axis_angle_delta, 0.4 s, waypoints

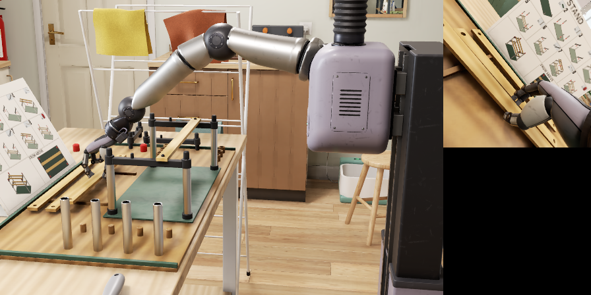R 675 -200 48, 0 0 -100, 100 0 0, 22, tips 13 22 104, 20 57 105, 5 57 105, -8 34 53. Base. Camera 114 1261 556, 15 -95 -27, -99 -15 0

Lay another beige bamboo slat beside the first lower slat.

position: -0.4 0.0 6.6; gripper: 0.7; thumb: 0.1 0.9 -0.2; index: -0.1 -0.6 -0.1; middle: 0.0 -0.6 -0.2; ring: 0.0 0.0 -0.3
base: 0.0 0.0 0.0
